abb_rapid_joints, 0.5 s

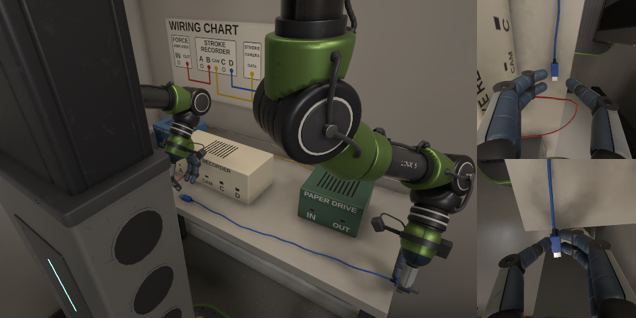R joints 35 -7 75 -23 -101 -34, 251 -394 38, 0 0 -100, 100 2 0, 10, tips 0 -15 144, 12 12 146, -12 12 146. L joints -9 -21 93 7 -112 10, 222 185 72, 0 0 -100, -100 -1 0, 28, tips 0 23 146, 12 -22 146, -12 -22 147. Torso joints 820. Base. Camera -239 -347 561, 69 50 -52, 58 -82 -2
T_ROB_R: MoveAbsJ [35.3,-6.7,74.6,-23.1,-101.1,-34.3], vmax, fine, tool0;
T_ROB_R: g_MoveTo 9.8;
T_ROB_R: Set_thumb [0.0,-14.9,143.9];
T_ROB_R: Set_index [11.5,11.8,146.1];
T_ROB_R: Set_middle [-11.5,12.1,145.7];
T_ROB_L: MoveAbsJ [-9.3,-20.8,92.6,6.7,-111.5,10.0], vmax, fine, tool0;
T_ROB_L: g_MoveTo 28.1;
T_ROB_L: Set_thumb [0.0,23.3,145.6];
T_ROB_L: Set_index [11.5,-22.0,146.3];
T_ROB_L: Set_middle [-11.5,-21.9,146.6];
Set_torso [819.8];
Set_base [0.0,0.0,0.0];

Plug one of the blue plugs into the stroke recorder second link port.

T_ROB_R: MoveAbsJ [35.4,-6.5,74.5,-23.4,-101.1,-34.4], vmax, fine, tool0;
T_ROB_R: g_MoveTo 0.0;
T_ROB_R: Set_thumb [0.0,7.2,133.0];
T_ROB_R: Set_index [11.5,-6.2,138.1];
T_ROB_R: Set_middle [-11.5,-4.9,137.9];
T_ROB_L: MoveAbsJ [-8.3,-19.3,88.5,7.8,-108.6,11.2], vmax, fine, tool0;
T_ROB_L: g_MoveTo 27.9;
T_ROB_L: Set_thumb [0.0,22.9,144.7];
T_ROB_L: Set_index [11.5,-22.1,146.3];
T_ROB_L: Set_middle [-11.5,-21.5,146.7];
Set_base [0.0,0.1,0.0];
